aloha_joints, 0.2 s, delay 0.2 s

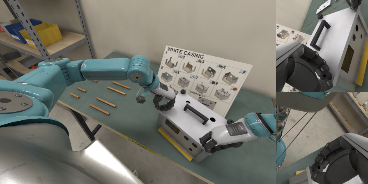R joints 75 31 -79 97 106 -75 -63, 382 -54 1010, 1 -1 -100, -56 83 -1, 15, tips 15 31 124, 24 62 124, 6 61 124. L joints 55 57 -60 124 61 -62 16, 421 168 1010, 0 1 -100, -69 72 1, 16, tips 14 -31 124, 24 -62 125, 6 -61 124. Torso joints 385. Base. Head 39 47. Camera 106 50 1442, 54 43 -73, 63 -78 0
[0.960, 0.990, -1.052, 2.165, 1.057, -1.089, 0.282, 0.16, 0.014, -0.031, 0.124, 0.024, -0.062, 0.125, 0.006, -0.061, 0.124, 1.314, 0.536, -1.387, 1.694, 1.851, -1.303, -1.102, 0.16, 0.015, 0.031, 0.124, 0.024, 0.062, 0.124, 0.006, 0.061, 0.124, 0.385, 0.000, 0.000, 0.000, 0.677, 0.812]

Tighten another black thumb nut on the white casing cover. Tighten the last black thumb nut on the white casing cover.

[1.086, 0.877, -1.091, 1.810, 1.704, -1.228, -0.824, 0.01, 0.016, -0.050, 0.118, 0.022, -0.053, 0.122, 0.006, -0.056, 0.122, 1.261, 0.724, -1.399, 2.059, 1.324, -0.989, -0.082, 0.01, 0.019, 0.054, 0.115, 0.022, 0.053, 0.121, 0.005, 0.052, 0.120, 0.385, 0.000, 0.000, 0.000, 0.676, 0.812]
